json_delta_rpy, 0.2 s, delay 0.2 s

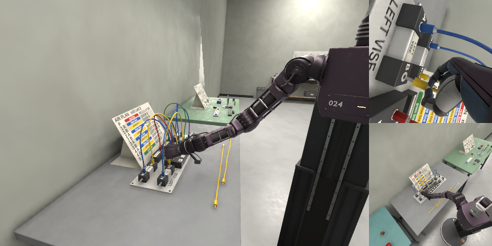R 355 -605 87, -23 -80 -56, 96 -27 0, 0, tips 15 30 90, 16 45 92, 5 38 52, -9 36 47, -18 35 42. Base. Camera 886 37 541, -68 -67 -31, -71 71 2

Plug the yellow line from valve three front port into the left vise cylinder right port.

{"arm": {"position": {"x": -0.7, "y": 0.3, "z": -0.9}}}
